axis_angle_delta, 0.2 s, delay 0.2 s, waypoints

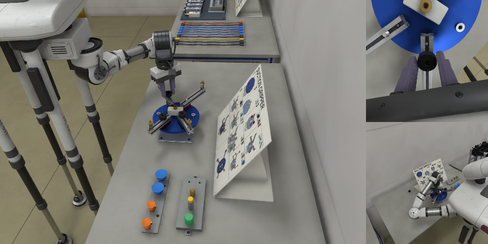R 544 -54 148, 1 -1 -100, -81 -58 0, 31. Base. Camera 661 -1060 820, -5 77 -63, 100 2 -5

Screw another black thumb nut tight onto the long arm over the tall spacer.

position: 0.0 0.0 0.1; rotation: 0.02 0.00 -1.00 0.3; gripper: 4.2
base: 0.0 0.0 0.0
